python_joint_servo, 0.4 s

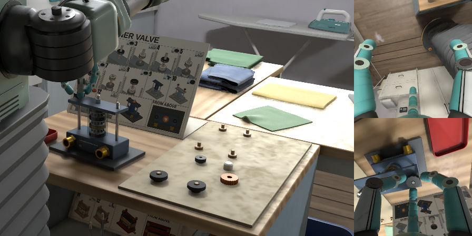R joints 106 18 -115 86 -98 86 -165, 541 -81 1022, 0 0 -100, 92 38 0, 31, tips 0 -24 146, 22 12 146, -19 11 146. L joints 113 59 -84 125 -113 131 -68, 360 276 1176, 0 0 -100, 0 -100 0, 142, tips 0 82 147, 71 -41 147, -71 -41 147. Torso joints 426. Base. Camera -762 -519 1429, 94 12 -33, 15 -99 7
right.servo_j([1.851, 0.316, -2.001, 1.506, -1.710, 1.499, -2.885])
right.gripper.move(0.031)
right.move_thumb(0.000, -0.024, 0.146)
right.move_index(0.022, 0.012, 0.146)
right.move_middle(-0.019, 0.011, 0.146)
left.servo_j([1.965, 1.034, -1.461, 2.182, -1.968, 2.279, -1.186])
left.gripper.move(0.142)
left.move_thumb(0.000, 0.082, 0.147)
left.move_index(0.071, -0.041, 0.147)
left.move_middle(-0.071, -0.041, 0.147)
torso.move(0.426)
base.move(0.000, 0.000, 0.000)

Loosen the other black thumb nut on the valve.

right.servo_j([1.844, 0.317, -1.996, 1.505, -1.717, 1.505, -2.713])
right.gripper.move(0.035)
right.move_thumb(0.000, -0.026, 0.146)
right.move_index(0.022, 0.012, 0.147)
right.move_middle(-0.022, 0.013, 0.147)
